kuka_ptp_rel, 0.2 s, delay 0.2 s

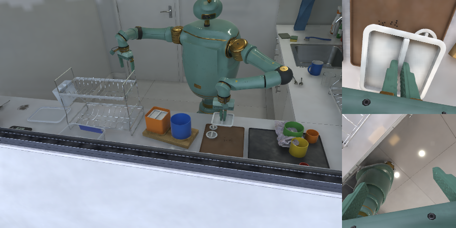R joints 90 72 -73 109 139 -129 83, 419 -386 261, 0 0 -100, 0 -100 0, 110. L joints 64 79 -74 131 106 -100 112, 329 333 117, 0 1 -100, 47 -88 0, 7. Torso joints 376. Base. Camera 1330 998 994, -55 -60 -57, -70 71 -7

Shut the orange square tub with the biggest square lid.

R: PTP_REL {A1 -0.58, A2 -0.05, A3 0.04, A4 -0.08, A5 -0.64, A6 0.55, A7 -0.45}
L: PTP_REL {A1 5.19, A2 -7.18, A3 -2.14, A4 -3.00, A5 3.93, A6 -4.33, A7 5.36}
L: GRIP(0.0)
SET_torso({t1 2.7})
